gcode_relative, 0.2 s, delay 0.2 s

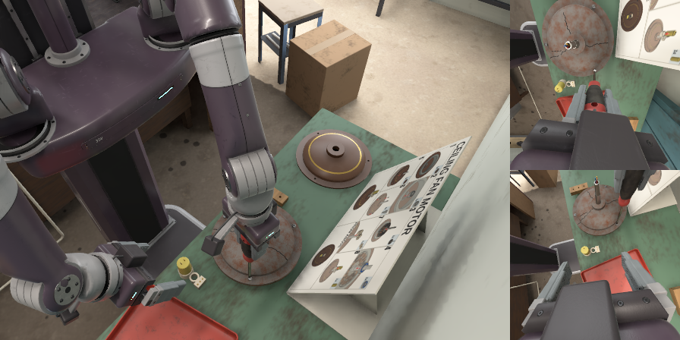R 369 -183 206, 4 58 -82, 100 -7 0, 94. L 468 -42 208, 0 0 -100, 98 -20 0, 33. Base. Camera 676 -288 865, -38 47 -80, 78 63 0

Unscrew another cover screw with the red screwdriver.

T2 G91 G1 X1.3 Y-2.3 Z0.1 A0.3 B0.1 C-16.7 S23.4
